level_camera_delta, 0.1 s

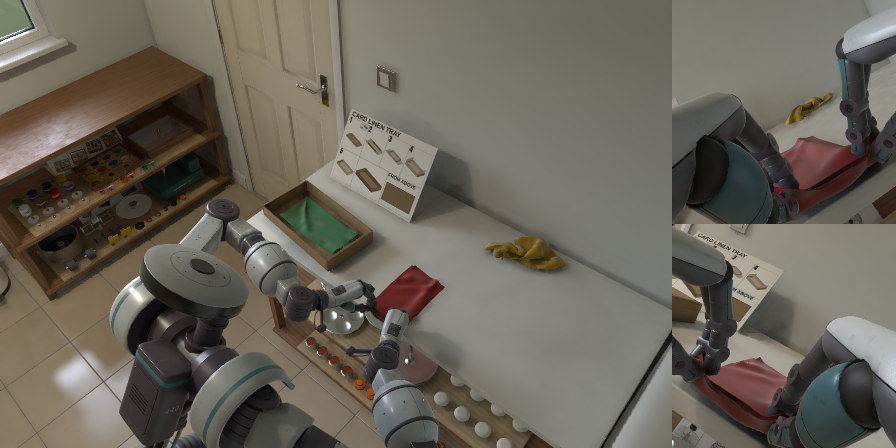R 103 1454 997, 14 83 54, 41 -55 73, 0, tips 21 47 154, 31 64 155, 6 62 156. L 21 1452 1075, 53 83 17, -70 55 -45, 0, tips 22 -50 152, 30 -68 154, 6 -67 153. Base. Camera 2293, -4 71 71, 100 6 0

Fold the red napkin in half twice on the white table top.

R508486507495499503500t502521493i498486494m501493496 L506488508497501505501t501487495i499510497m500502499 B500500500
